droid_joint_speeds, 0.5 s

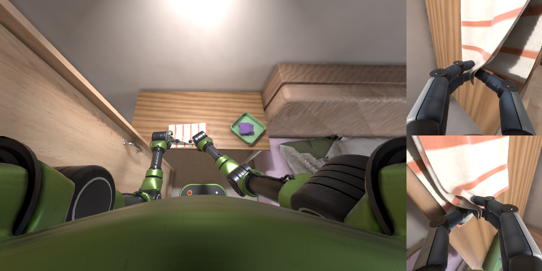R joints -36 10 58 0 -68 46, 498 2 805, 63 -11 -77, 76 -13 64, 0, tips 0 -6 141, 12 7 144, -12 6 144. L joints 3 -7 85 0 -73 -3, 507 235 853, 71 -1 -71, -71 0 -71, 0, tips 0 5 141, 12 -7 144, -12 -7 144. Torso joints 806. Base. Head 0 66. Camera 92 1 1789, 41 0 -91, 0 -100 0

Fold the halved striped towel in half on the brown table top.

[0.05, -0.07, 0.10, 0.00, -0.03, -0.27, 1.00, 0.000, 0.000, 0.000, 0.000, 0.000, 0.000, 0.000, 0.000, 0.000, -0.03, 0.00, -0.02, -0.01, 0.02, 0.03, 1.00, 0.000, 0.000, 0.000, 0.000, 0.000, 0.000, 0.000, 0.000, 0.000, 0.000, 0.000, 0.000, 0.000, 0.00, 0.00]
